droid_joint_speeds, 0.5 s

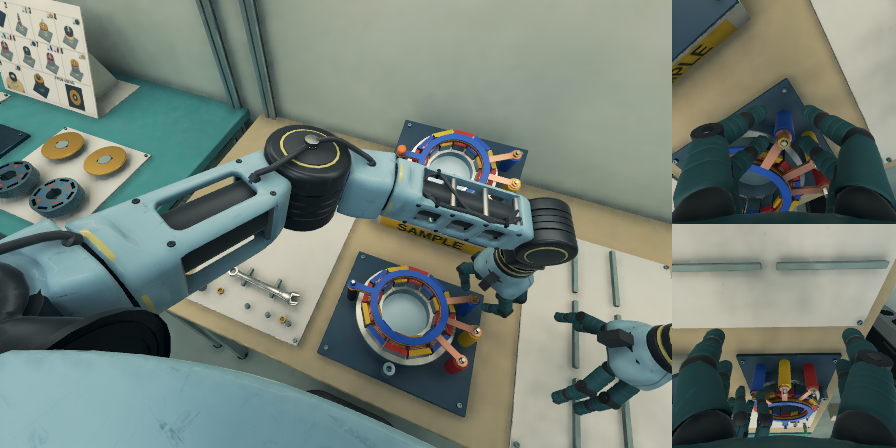R joints 81 86 -106 123 -92 60 36, 351 -291 987, 0 26 -97, -100 1 0, 112, tips 19 -66 132, 19 66 131, -19 66 131, -19 -66 131. L joints 76 -12 -100 64 77 -74 136, 426 -148 974, 7 -5 -100, -56 -83 0, 32, tips 18 24 131, 19 -24 131, -19 -24 131, -19 24 131. Torso joints 842. Base. Camera 119 23 1529, 51 21 -83, 38 -93 0

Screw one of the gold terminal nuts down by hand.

[0.00, 0.00, 0.00, 0.00, 0.00, 0.00, 0.00, 0.00, 0.000, 0.000, 0.000, 0.000, 0.000, 0.000, 0.000, 0.000, 0.000, 0.000, 0.000, 0.000, 0.00, 0.00, 0.00, 0.00, -0.01, 0.00, 0.02, 0.83, 0.000, -0.024, 0.000, 0.000, 0.024, 0.000, 0.000, 0.021, 0.000, 0.000, -0.024, 0.000, 0.000, 0.000, 0.000, 0.000]
